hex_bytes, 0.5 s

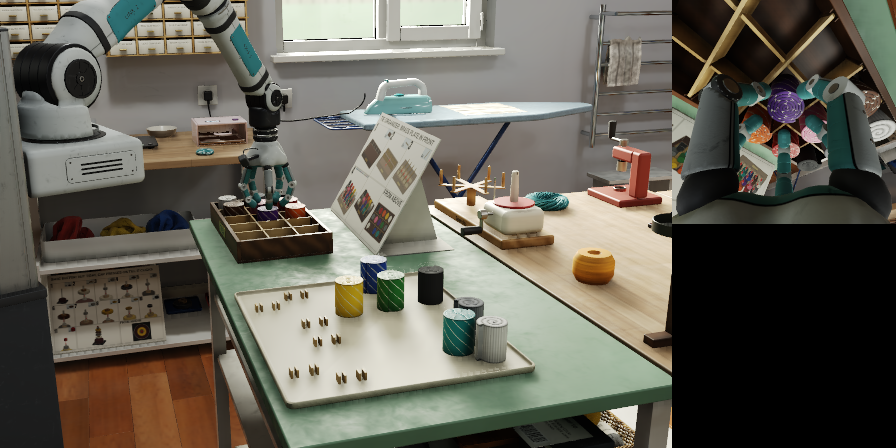R -172 502 1911, 0 100 0, -16 0 99, 58, tips 0 -37 147, 35 -12 147, 22 30 147, -21 30 147, -35 -12 147. Base. Camera 1396, 0 28 96, 100 1 0

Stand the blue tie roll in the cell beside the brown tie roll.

61238D6887F97FB9A69B78008008008008008008008008008008008007F4803801800800800
